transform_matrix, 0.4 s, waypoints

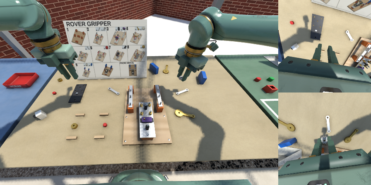R 530 -212 109, 0 0 -100, -89 -46 0, 20. L 500 271 151, 0 0 -100, 1 -100 0, 21. Base. Camera 183 -2 431, 62 -1 -78, -2 -100 0
right matrix: 0.457 -0.889 0.004 0.530 -0.889 -0.457 -0.002 -0.212 0.004 -0.002 -1.000 0.109; gripper: 0.020
left matrix: 1.000 0.011 -0.004 0.500 0.011 -1.000 -0.004 0.271 -0.004 0.004 -1.000 0.151; gripper: 0.021
base: 0.000 0.000 0.000

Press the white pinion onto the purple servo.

right matrix: 0.793 -0.609 -0.002 0.455 -0.609 -0.793 -0.002 -0.138 0.000 0.003 -1.000 0.109; gripper: 0.009
left matrix: 1.000 0.011 -0.003 0.500 0.011 -1.000 -0.003 0.271 -0.003 0.003 -1.000 0.151
